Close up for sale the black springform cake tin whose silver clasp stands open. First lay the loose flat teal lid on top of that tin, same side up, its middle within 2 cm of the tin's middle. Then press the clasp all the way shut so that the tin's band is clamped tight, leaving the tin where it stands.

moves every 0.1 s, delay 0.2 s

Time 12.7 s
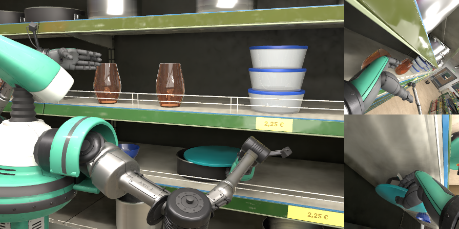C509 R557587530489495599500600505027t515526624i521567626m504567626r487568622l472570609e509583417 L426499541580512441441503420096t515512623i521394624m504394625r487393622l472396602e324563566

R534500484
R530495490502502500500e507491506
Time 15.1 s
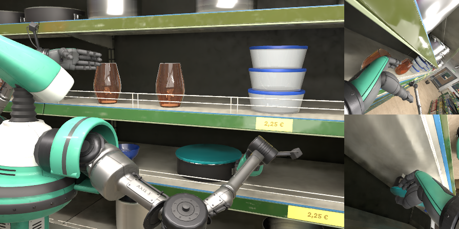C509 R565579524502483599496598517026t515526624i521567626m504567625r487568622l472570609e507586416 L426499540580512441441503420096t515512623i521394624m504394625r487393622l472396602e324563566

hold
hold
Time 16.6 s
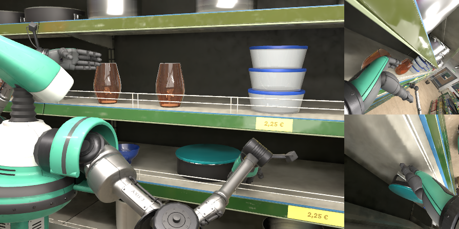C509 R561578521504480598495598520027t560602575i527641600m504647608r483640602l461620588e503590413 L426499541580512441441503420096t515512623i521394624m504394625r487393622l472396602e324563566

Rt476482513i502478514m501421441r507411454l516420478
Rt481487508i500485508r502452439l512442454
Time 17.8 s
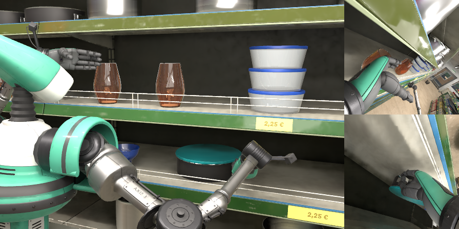C509 R562581526503480598495598520000t533578595i529610621m505540564r490538559l478538555e505588414 L426499540580512441441503420096t515512623i521394624m504394625r487393622l472396602e324563566

R501500514501496500500
R499500514501496500500
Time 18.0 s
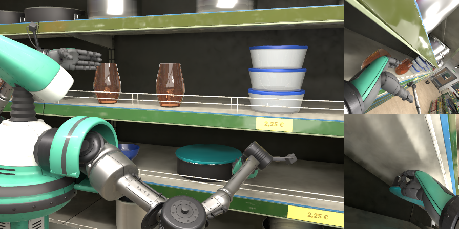C509 R563582529501479598495598521000t533578594i529610621m505540564r490538559l478538555e507587416 L426499541580512441441503420096t515512623i521394624m504394625r487393622l472396602e324563566

R497500514501496500500
R497500511501497500500
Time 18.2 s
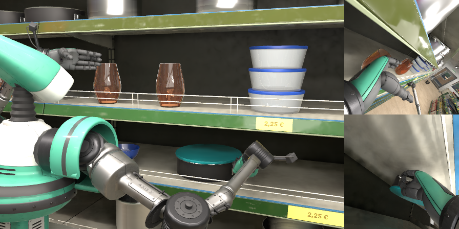C509 R563582532499479598494598521000t533578594i529610621m505540564r490538559l478538555e509586418 L426499541580512441441503420096t515512623i521394624m504394625r487393622l472396602e324563566

R499500505501498500500
hold
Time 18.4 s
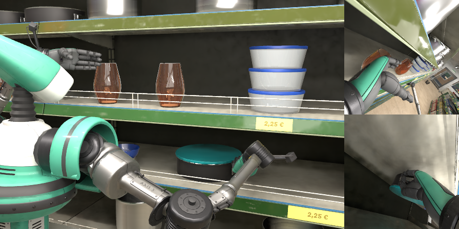C509 R562582535496478597493597522000t533578594i529610621m505540564r490538559l478538555e510585420 L426499541580512441441503420096t515512623i521394624m504394625r487393622l472396602e324563566

hold
hold
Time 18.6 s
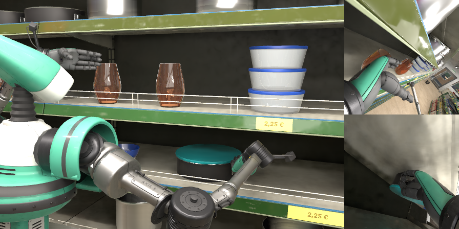C509 R562582536494477597493597522000t533578594i529610621m505540564r490538559l478538555e511584421 L426499541580512441441503420096t515512623i521394624m504394625r487393622l472396602e324563566

R498495488499501500500
R496490476499502500500
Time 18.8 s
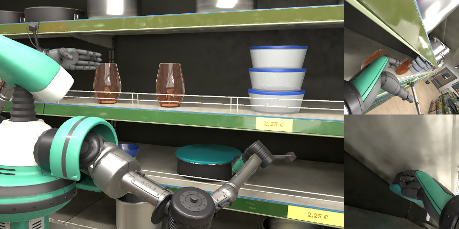C509 R562582536494477597493597523000t533578594i529610621m505540564r490538559l478538555e511584421 L426499541580512441441503420096t515512623i521394624m504394625r487393622l472396602e324563566

R493487468499503500500
R491487466
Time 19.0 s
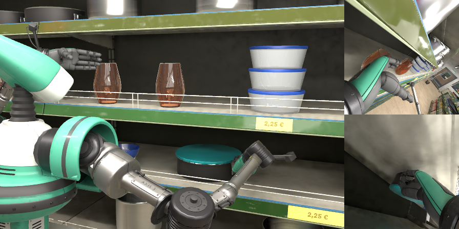C509 R562581535494477597493597522000t533578594i529610621m505540564r490538559l478538555e510585420 L426499541580512441441503420096t515512623i521394624m504394625r487393622l472396602e324563566

R488486464500501500500
R484486462
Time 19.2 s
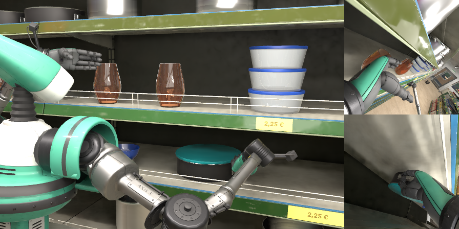C509 R561579528496478598494597522000t533578594i529610621m505540564r490538559l478538555e507587417 L426499541580512441441503420096t515512623i521394624m504394625r487393622l472396602e324563566

R481487460e475512482
R480488458e474511482
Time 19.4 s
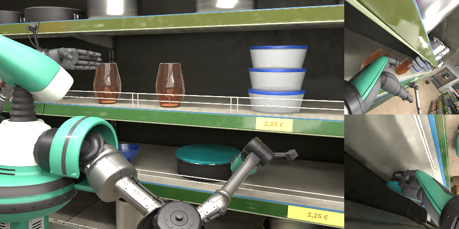C509 R559576521497478598494597522000t533578594i529610621m505540564r490538559l478538555e503590414 L426499540580512441441503420096t515512623i521394624m504394625r487393622l472396602e324563566

R480491456e472512484
R480495455e471513486
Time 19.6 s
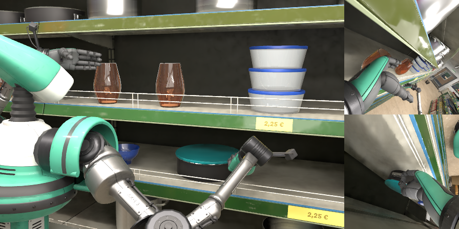C509 R556574513498478598494597522000t533578594i529610621m505540564r490538559l478538555e498593410 L426499541580512441441503420096t515512623i521394624m504394625r487393622l472396602e324563566

R480496455
R482498458
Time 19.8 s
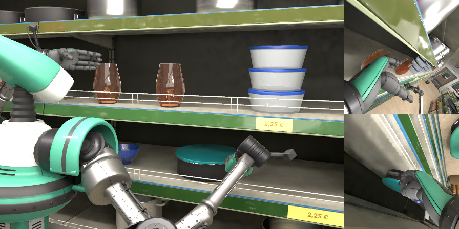C509 R552572504498479598494598521000t533578594i529610621m505540564r490538559l478538555e493595406 L426500541580512441441503420096t515512623i521394624m504394625r487393622l472396602e324563566

R488498473
R495500489
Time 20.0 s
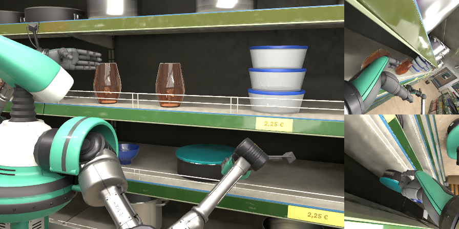C509 R548571495498478598494598521000t533578594i529610621m505540564r490538559l478538555e486598403 L426499540580512441441503420096t515512623i521394624m504394625r487393622l472396602e324563566

hold
hold
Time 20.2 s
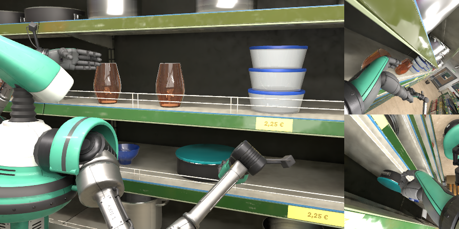C509 R545571488498479598494598521000t533578594i529610621m505540564r490538559l478538555e482599402 L426499540580512441441503420096t515512623i521394624m504394625r487393622l472396602e325563567

hold
Rt500498502
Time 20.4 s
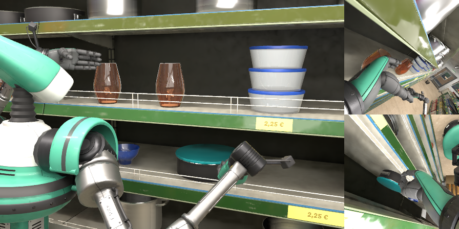C509 R545571488497478598494598521000t533578594i529610621m505540564r490538559l478538555e482600402 L426499540580512441441503420096t515512623i521394624m504394625r487393622l472396602e324563566

Rt499485516i498499501m500498512r500498504l501499501
Rt494455530i495497502m500510540r500496524l502496514
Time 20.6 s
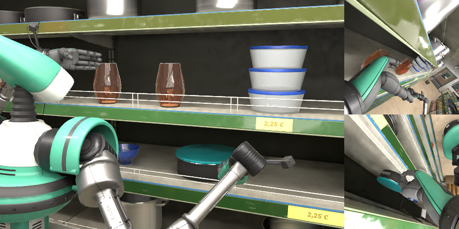C509 R545571488497478598494597521000t533578594i529610621m505540564r490538559l478538555e482600402 L426499541580512441441503420096t515512623i521394624m504394625r487393622l472396602e325563567

Rt487429529i493496502m499541557r498525557l500506540
Rt486427515m499565547r497559558l496539552
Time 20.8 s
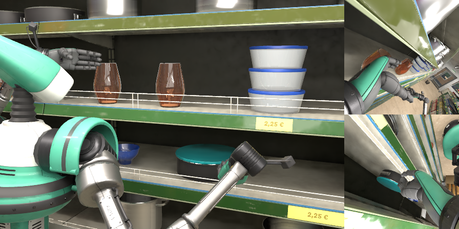C509 R545571488497478598494597522000t533571603i528610622m505538571r490536561l478537555e482600402 L426499540580512441441503420096t515512623i521394624m504394625r487393622l472396602e325563567

Rt487449500i497498501m499557522r498571536l491569533
Rt493474496m499530504r499549508l496558510
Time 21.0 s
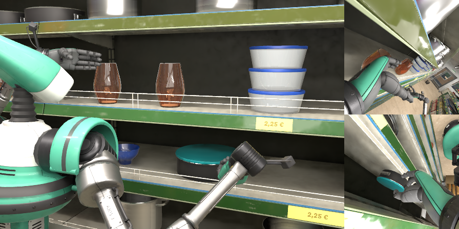C509 R545571488497478598494597522042t525526627i523607623m505560615r489542601l477534582e482600402 L426499541580512441441503420096t515512623i521394624m504394625r487393622l472396602e324563566

Rm500511499r500520498l497529496
Rt499496499r500507499l500509496
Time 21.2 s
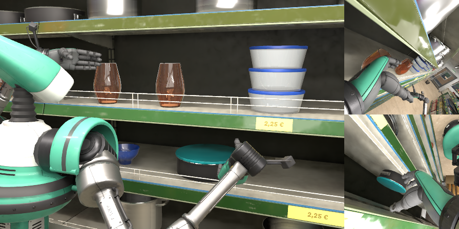C509 R545571488497478598494597522094t517494625i522606624m504600626r488594623l474584609e482600402 L426499541580512441441503420096t515512623i521394624m504394625r487393622l472396602e324563566

Rl499506497
hold
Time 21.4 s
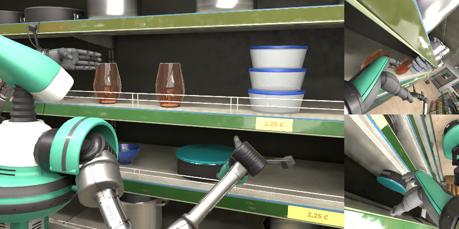C509 R545571488497478598494597522096t515489623i521606624m504604626r487604622l473599605e482600402 L426499540580512441441503420096t515512623i521394624m504394625r487393622l472396602e324563566

hold
Rl500501499
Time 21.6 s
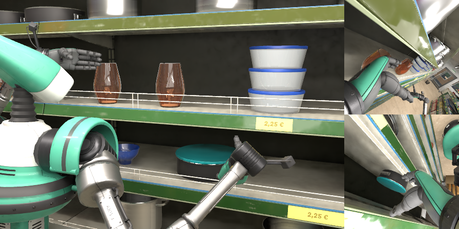C509 R545571488497478598494597522096t515488623i521606624m504606625r487607622l472602604e482600402 L426499541580512441441503420096t515512623i521394624m504394625r487393622l472396602e324563566

hold
hold
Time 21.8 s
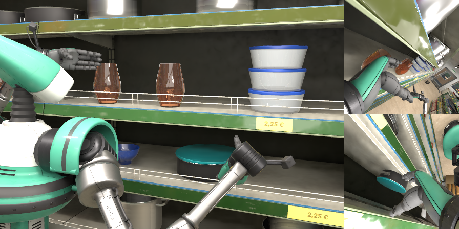C509 R545571488497478598494597522096t515488623i521606624m504606625r488607622l472605602e482600402 L426499541580512441441503420096t515512623i521394624m504394625r487393622l472396602e324563566

hold
hold
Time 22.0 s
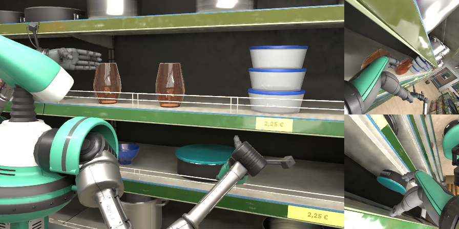C509 R545571488497478598494597522096t515488623i521606624m504606625r488607622l472604602e482600402 L426499541580512441441503420096t515512623i521394624m504394625r487393622l472396602e324563566

hold
hold
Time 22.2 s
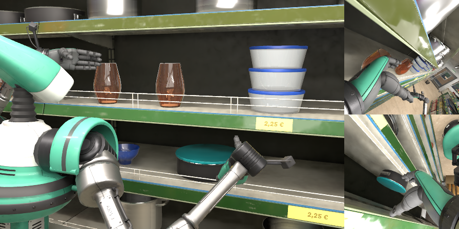C509 R545571488497478598494597522096t515488623i521606624m504606625r488607622l472604602e482600402 L426499541580512441441503420096t515512623i521394624m504394625r487393622l472396602e324563566

hold
hold
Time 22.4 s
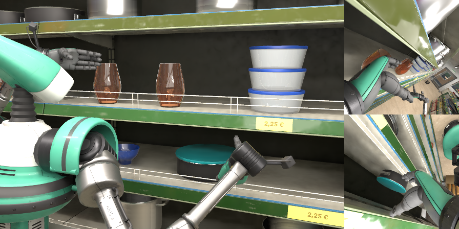C509 R545571488497478598494597522096t515488623i521606624m504606625r488607622l472604602e482600402 L426499541580512441441503420096t515512623i521394624m504394625r487393622l472396602e324563566

hold
hold
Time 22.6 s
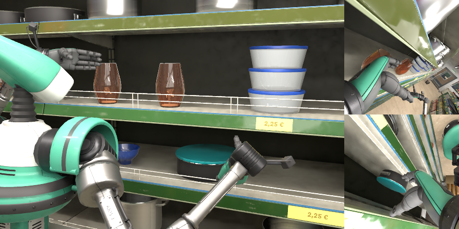C509 R545571488497478598494597522096t515488623i521606624m504606625r488607622l472604602e482600402 L426499541580512441441503420096t515512623i521394624m504394625r487393622l472396602e324563566

done
